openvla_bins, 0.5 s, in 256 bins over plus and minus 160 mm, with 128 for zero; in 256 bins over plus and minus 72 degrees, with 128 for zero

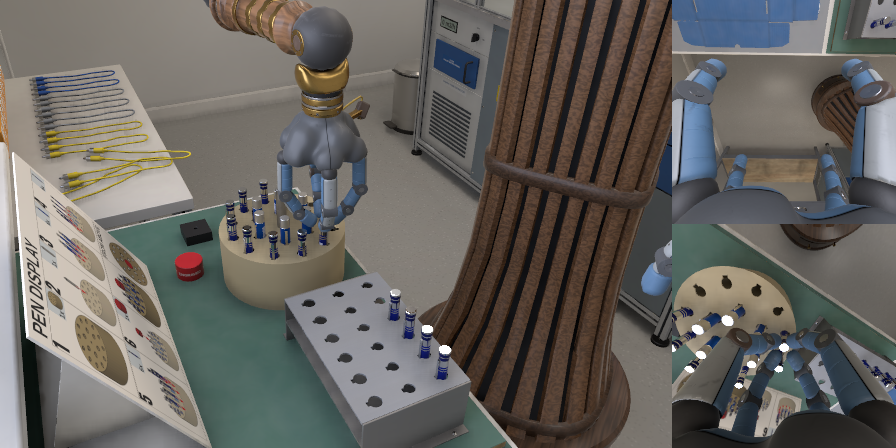R -21 -14 959, -1 83 55, 19 54 -82, 18, tips 0 -19 178, 19 0 178, 0 19 178, -18 0 178. L 391 69 505, -1 83 56, -95 -19 26, 195, tips 0 110 179, 110 0 179, 0 -110 179, -110 0 179. Camera 1482, 1 -83 -56

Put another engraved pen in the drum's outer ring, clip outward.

168 123 48 128 150 143 30 128 127 129 129 128 128 128 129 129 126 128 128 128 128 128 128 128 128 255 128 128 128 128 128 128 128 128 128 128 128 128
